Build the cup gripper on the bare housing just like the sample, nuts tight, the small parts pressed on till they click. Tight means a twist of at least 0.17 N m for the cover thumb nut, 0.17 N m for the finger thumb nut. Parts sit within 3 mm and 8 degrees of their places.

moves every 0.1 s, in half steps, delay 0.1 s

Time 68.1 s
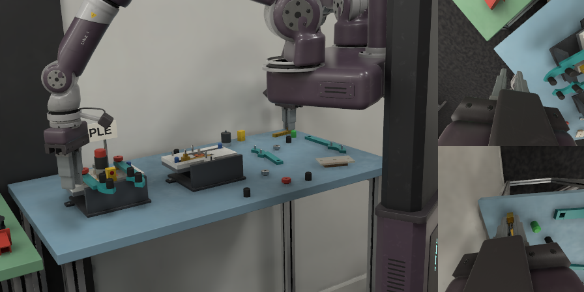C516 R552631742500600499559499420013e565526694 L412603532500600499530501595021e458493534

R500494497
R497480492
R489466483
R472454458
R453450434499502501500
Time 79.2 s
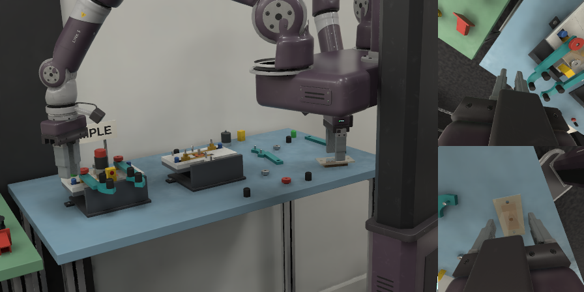C516 R574628643500600500512500401072e570503658 L406604550500600500550501587021e451493543

R497518500
R499518499501498499500
R500510500
R501504499500500500500
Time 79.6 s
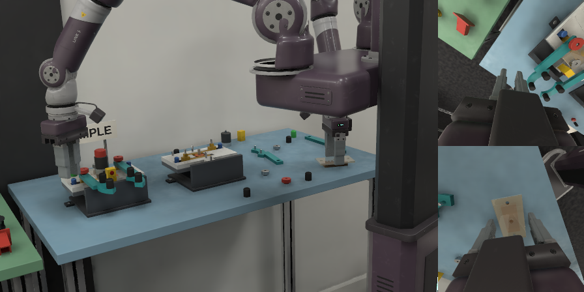C516 R574631643500600500513500401072e569506658 L406603550500600499550501587021e451493543

R503500500499500501460
R503500500500500500460
R503500500500500500460
R501500499500500500490
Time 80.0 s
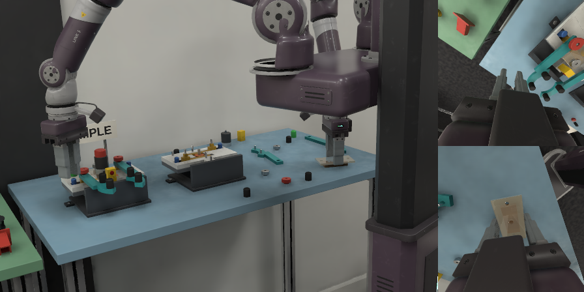C516 R574632643500600500513500401055e569507658 L406603550500600500550501587021e451493543

R501496499500500500490
R494484497500496500490
R483468497500490500500
R459458496500476500500
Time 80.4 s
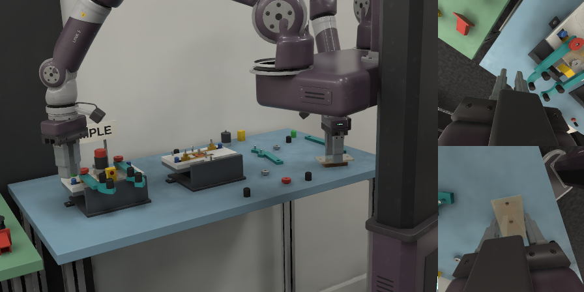C516 R572628643500600500516500401055e567503657 L406603550500600499550501587021e451493543

R434456493500460500500
R412458492500450500500
R400462490499444501500
R397464490499442501500
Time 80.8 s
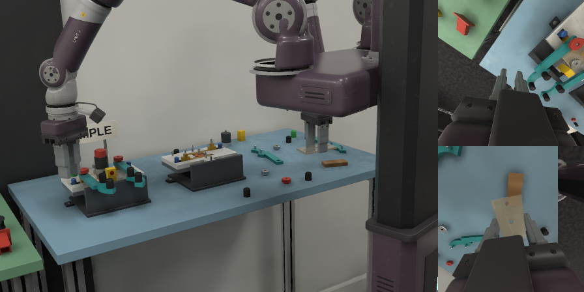C516 R558621642501600501543500410055e555495649 L406604550500600499550501587021e451493543

R398466492499440501500
R397470490499440501500
R395472492499438501500e449480461 Le500504500
R394474493499438501500e456486462
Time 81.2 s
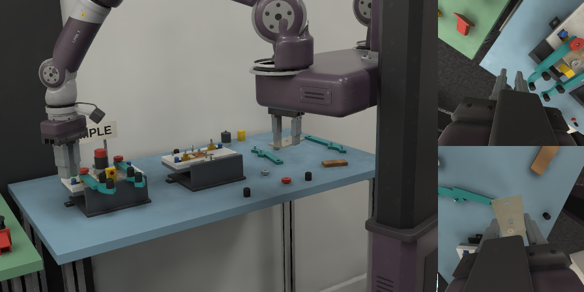C516 R533614639500600500581500441055e539487635 L406603550500600500550501587021e451493543

R395476495500440500500
R394478493500440500500
R394480490500438500500
R394482490500438503500
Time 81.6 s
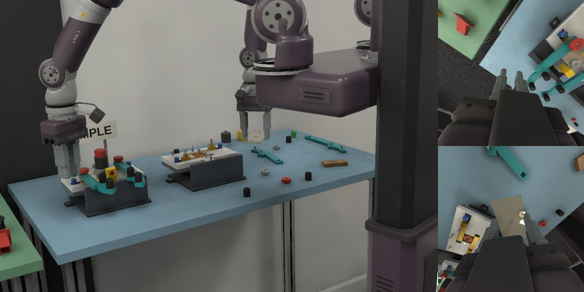C516 R511609638501600500598499482055e532487627 L406604550500600499550501587021e452494543

R397486490500440503500
R395490492499440501500
R395496492500440500500
R405506493501444501500
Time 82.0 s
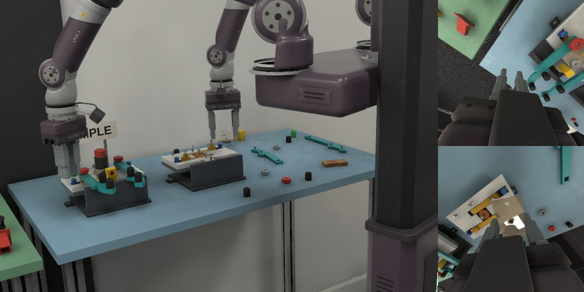C516 R491607636501600500598499520055e526490624 L406604550500600499550501587021e452493543

R422514493500452503500
R448522496500468503500
R473526499500482503500
R490518501
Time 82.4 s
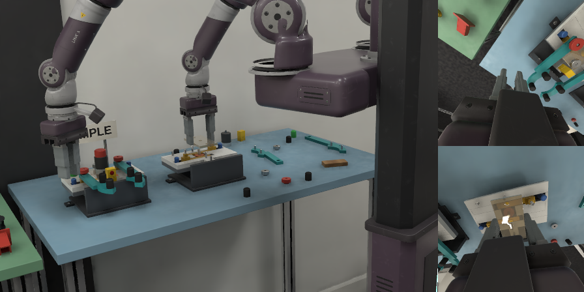C516 R475612634501600500587499549055e519502621 L405604550500600500550501587021e452493543

hold
hold
hold
hold
hold
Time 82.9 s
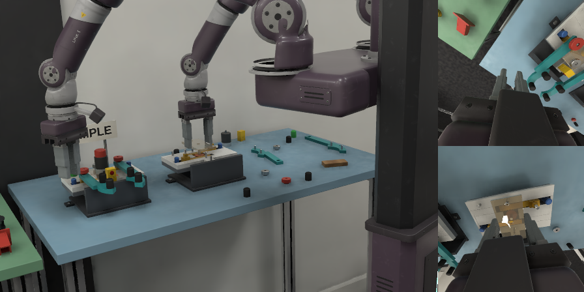C516 R475613635500600500587500550055e519503621 L405604550500600500550501587021e452493543

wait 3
R504500499
R506504500499498499500
R506506500
R504508499
R503508500
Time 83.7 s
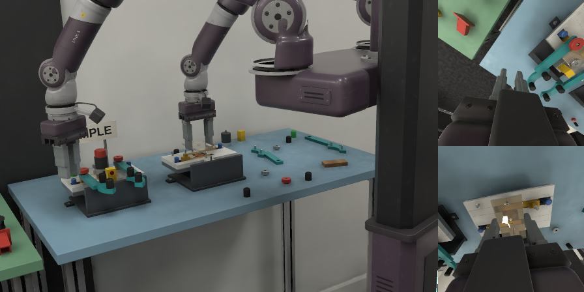C516 R475614635501600499586500551055e519504621 L405604550500600500550501587021e452493543

R503508500
R503506500
R503508500
R503508500
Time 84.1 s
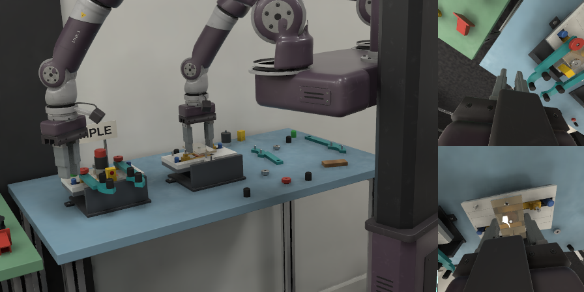C516 R475616635501600499586500551055e519507621 L405604550500600500550501587021e452493543

R503508500
R503506500
R503506500
R504508499
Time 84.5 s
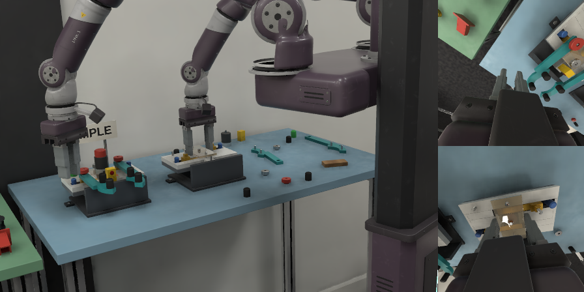C516 R475618635501600499586500551055e519508621 L405604550500600500550501587021e452493543

R504508499
R503506500
hold
R503498500
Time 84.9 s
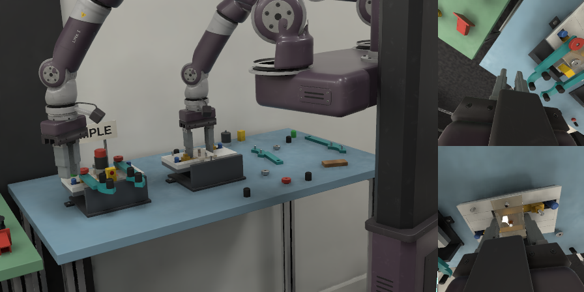C516 R475619635501600499586500551055e518509622 L406603550500600500550501587021e452493543

hold
hold
hold
hold
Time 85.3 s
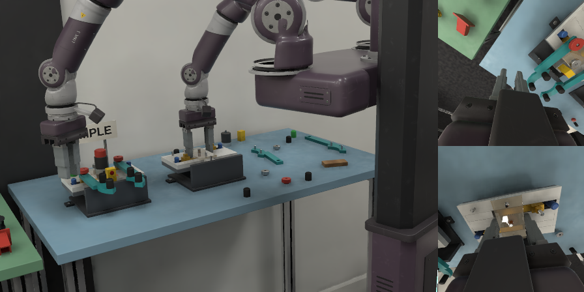C516 R475619635501600499586500551055e518509621 L405604550500600500550501587021e452493543

hold
R503498500500500500515
R503498500500500500505 L504496501500500500516
L517486508500496500500
R503494500 L534478520500492500500
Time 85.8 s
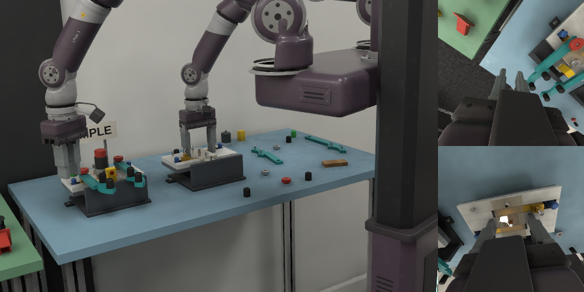C516 R475619635501600499586500551060e518509621 L406603550500600500550500587037e452493543

R508478500500498500500 L562476539500486500500
R518462504500496500477 L582478556503480500500
R548458517500484500500 L599484568501476499500
R579466531500472500500 L606490569501474499500
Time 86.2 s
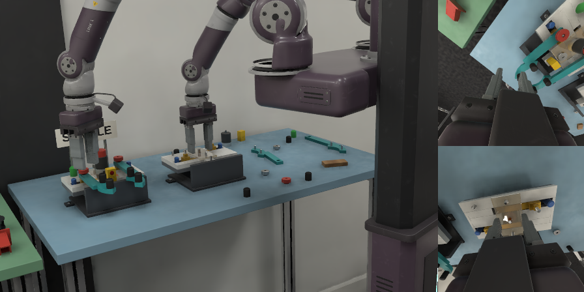C516 R478614635501600499585500553037e521502623 L419599559499600500539500592037e460483550

R598480544500464500500 L608494570501474499500
R602492554500460500500 L609496572501474499500
R603502561501458499500 L608500573501472499500
R601510566501458499500 L609504572501472499500
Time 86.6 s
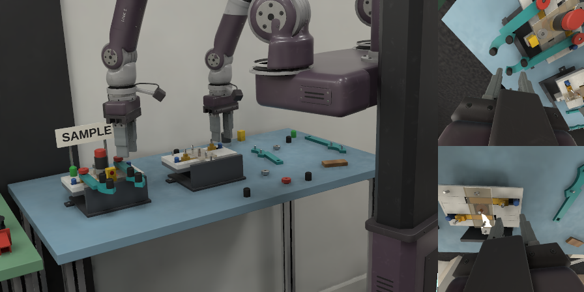C516 R497611645500600499568501573037e530493632 L441598574499600500521501598037e470477561

R595516572501458499500 L608506570501474499500
R591518576501458499500 L606508572503474497500
R588522582501458499500 L610510573503472497500
R582526587501458499500 L609512572501472499500
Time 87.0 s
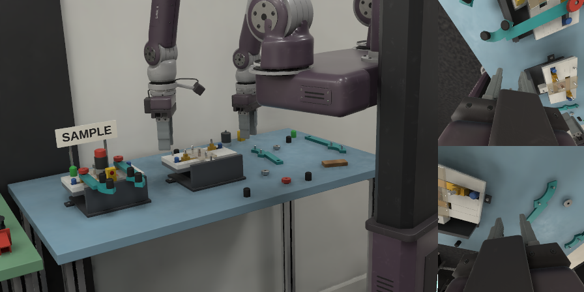C516 R514614658500600499546501589037e537493641 L460599587499600499504501600037e479476571

R577532590503458497500 L609516572501474499500
R570534592504460499500 L608520570503474497500
R560538590503464500500 L608524570503474497500
R550540580501468499500 L606526569503474497500
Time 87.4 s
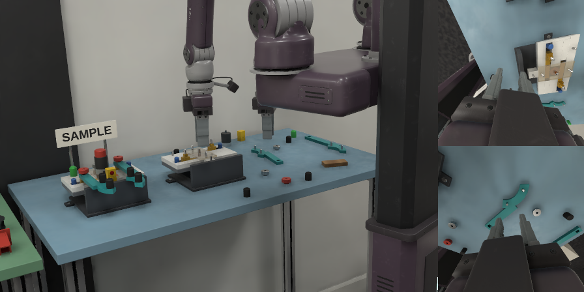C516 R531621679500600499515501599037e550502658 L485603603499600499481500598037e497480587

R533538558501478499500 L606530569503474497500
R518530535503486500500 L603536569503474497500
R507516516 L601546566503474497500
R503504503 L595556561501476499500
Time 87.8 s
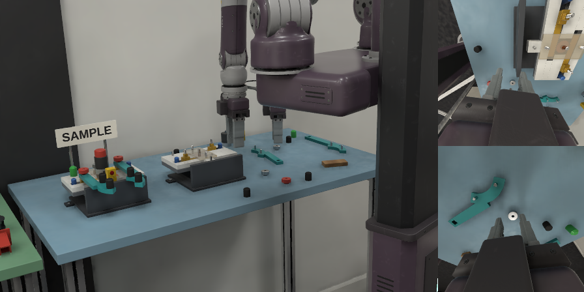C516 R537628690500600499501501600037e554509662 L504609616499600499465500594037e509485595

R500500497 L582568551501480499500
R500500497501500499500 L565574539503484497500
L540566525503490497500
L518548513
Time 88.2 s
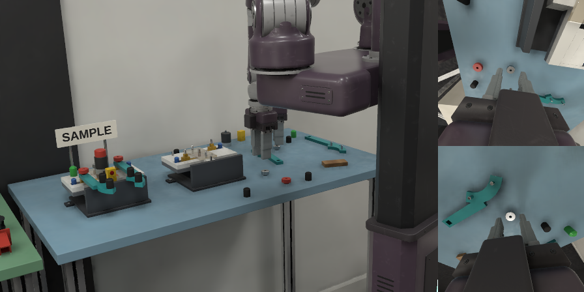C516 R537629690500600500500500600037e554510662 L522625628499600499451501587037e523503604

L506526503
hold
R500496497
hold
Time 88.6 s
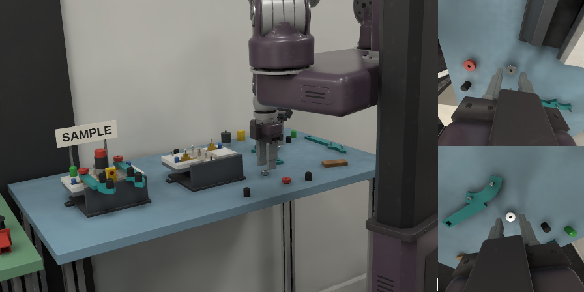C516 R537629690500600500500500600037e554510662 L523630629500600499450500587037e523507604

hold
hold
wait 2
R497498494 L499498496
hold
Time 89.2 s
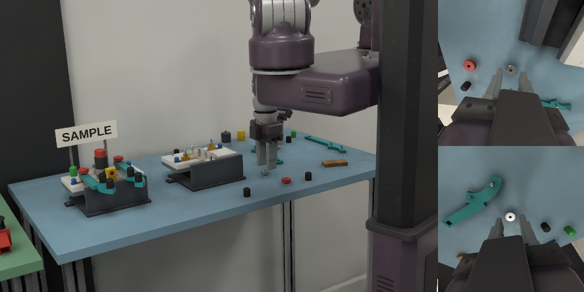C516 R537629690500600500500500600037e553510662 L523630629500600500450500587037e523507604

L499500496
R500496497
hold
L500498497
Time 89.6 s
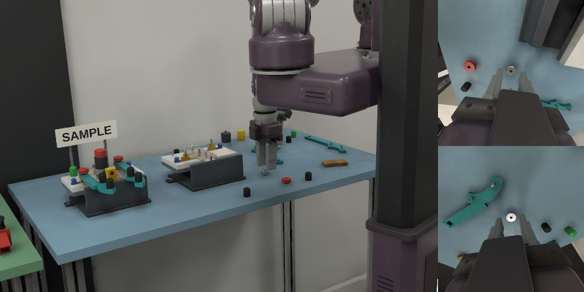C516 R536629690500600500500500600037e553510662 L522630628500600500450500587037e523507604

L497502494
L494506492
L496512493
L499514496
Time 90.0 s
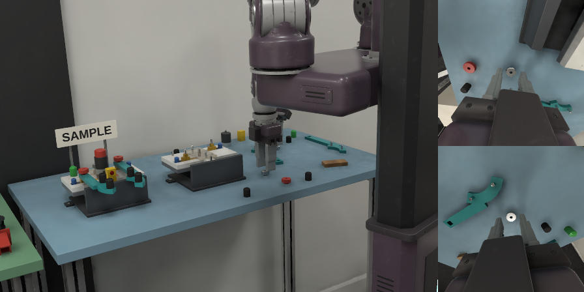C516 R536629690500600500500500600037e553510662 L522631628500600500450500587037e522508605

L500514497
L500512497
R500498497
L500502497501498499463
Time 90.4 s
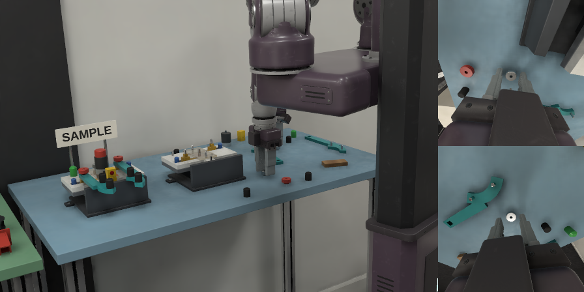C516 R536629690500600500500500600037e553510662 L522634628500600500450500587037e522511605

hold
L500498497500500500500
hold
L499496499
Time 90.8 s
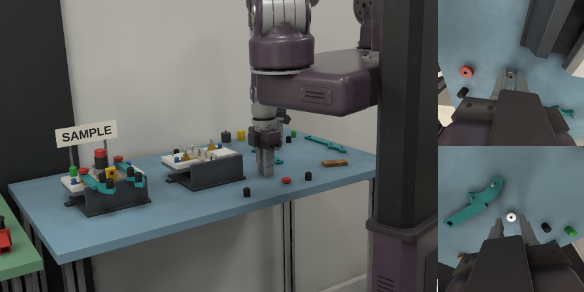C516 R536629690500600500500500600037e553510662 L522634628500600500450500587021e522511605

L499482499500498500500
L497464497500494500500
L486448500500480500500
L472436506500464500500
